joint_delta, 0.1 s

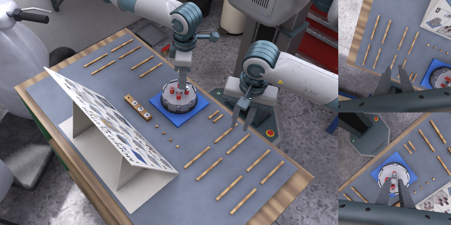R joints 82 12 -83 111 -95 98 146, 481 37 131, 0 -1 -100, 74 67 0, 22. L joints 82 57 -76 126 90 -98 98, 488 288 161, 0 0 -100, 50 -87 0, 24. Torso joints 739. Camera 976 531 909, -39 -45 -81, -75 66 -1

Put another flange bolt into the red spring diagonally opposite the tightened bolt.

R526522474485515470141503 L502500501500502499500500 T498
